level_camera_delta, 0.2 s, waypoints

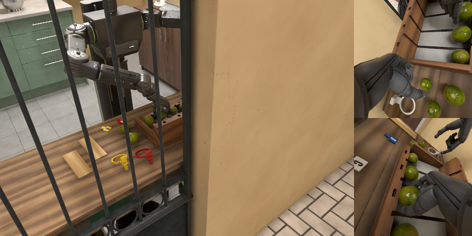R -98 787 1158, -13 99 -3, 95 14 27, 31, tips 13 9 105, 13 69 106, 5 37 60, -9 34 53, -18 33 48. L 122 735 1230, 5 98 21, 6 -21 98, 37, tips 12 -5 105, 13 -73 106, 5 -37 62, -8 -33 55, -18 -32 49. Base. Camera 841, -2 57 82, 100 3 0

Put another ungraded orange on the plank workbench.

R494474504501505500484t500512499i501488499m500500498r500500499l501500498 L456484491499515502501t500500500i500500500m500500499r500500500l500500500 B500500500
